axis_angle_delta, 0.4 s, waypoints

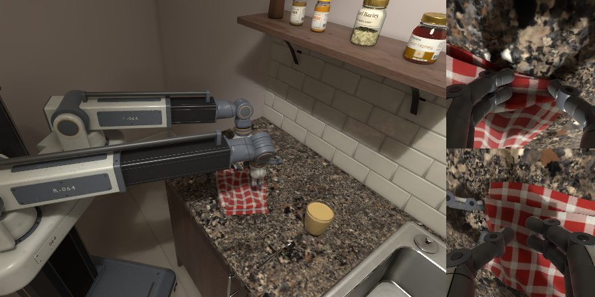R 636 252 59, -5 45 -89, 32 -84 -44, 12, tips 0 -15 146, 12 14 147, -12 14 146. L 589 335 18, 10 -17 -98, 87 50 0, 38, tips 0 40 145, 12 -15 145, -12 -17 146. Camera 646 -485 744, -14 78 -61, 98 19 2

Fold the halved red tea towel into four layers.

right position: 0.4 1.8 -1.2; rotation: 0.21 -0.67 -0.71 4.6; gripper: 1.2; thumb: 0.0 0.0 0.0; index: 0.0 0.0 0.0; middle: 0.0 0.0 0.0
left position: 0.0 -0.1 -0.2; rotation: -0.70 -0.66 -0.28 0.1; gripper: 4.1; thumb: 0.0 0.1 0.0; index: 0.0 -0.3 0.1; middle: 0.0 0.0 0.1
